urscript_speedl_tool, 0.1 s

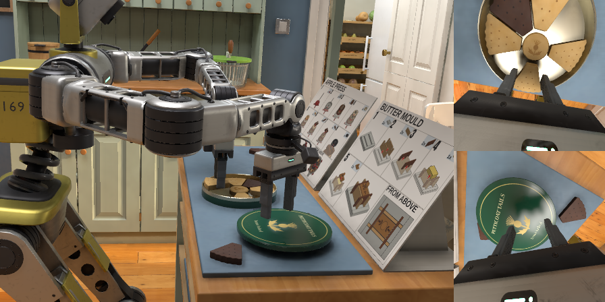R 121 380 974, 0 100 0, -71 0 -70, 60. L 2 417 1245, 0 100 0, 13 0 -99, 49. Base. Camera 471, 1 26 96, 100 -5 0

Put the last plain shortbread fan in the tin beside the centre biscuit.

speedl(in_tool([0.000, 0.000, 0.000, 0.00, 0.00, 0.00]), a=5) # right
rq_move(116) # right
speedl(in_tool([-0.009, -0.001, 0.060, 0.00, 0.00, 0.00]), a=5) # left
rq_move(148) # left
set_base([0.000, 0.000, 0.00])
